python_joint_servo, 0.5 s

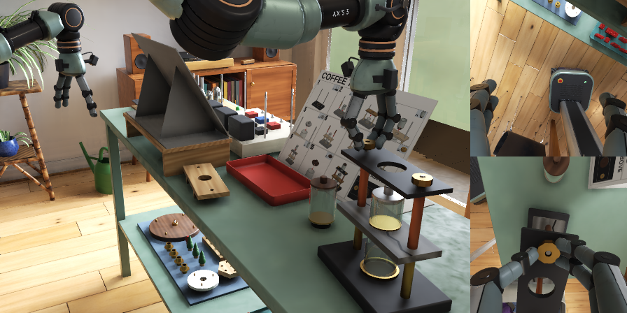R joints 16 46 73 43 -94 10, 469 -559 248, 0 -1 -100, 92 -38 0, 19, tips 0 -21 145, 12 16 146, -12 15 146. L joints -4 0 110 0 -106 90, 390 238 194, 0 0 -100, 0 -100 0, 126, tips 0 75 145, 12 -74 147, -12 -74 147. Torso joints 941. Base. Camera -308 -890 525, 72 59 -36, 63 -77 0
right.servo_j([0.286, 0.798, 1.267, 0.750, -1.635, 0.175])
right.gripper.move(0.019)
right.move_thumb(0.000, -0.021, 0.145)
right.move_index(0.012, 0.016, 0.146)
right.move_middle(-0.012, 0.015, 0.146)
left.servo_j([-0.072, 0.008, 1.928, 0.007, -1.857, 1.573])
left.gripper.move(0.126)
left.move_thumb(0.000, 0.075, 0.145)
left.move_index(0.012, -0.074, 0.147)
left.move_middle(-0.012, -0.074, 0.147)
torso.move(0.941)
base.move(0.000, 0.000, 0.000)

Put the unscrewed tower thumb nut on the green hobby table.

right.servo_j([0.274, 0.805, 1.276, 0.768, -1.623, -0.924])
right.gripper.move(0.005)
right.move_thumb(0.000, -0.003, 0.138)
right.move_index(0.012, 0.002, 0.141)
right.move_middle(-0.012, 0.000, 0.140)
left.servo_j([-0.072, 0.008, 1.929, 0.007, -1.857, 1.573])
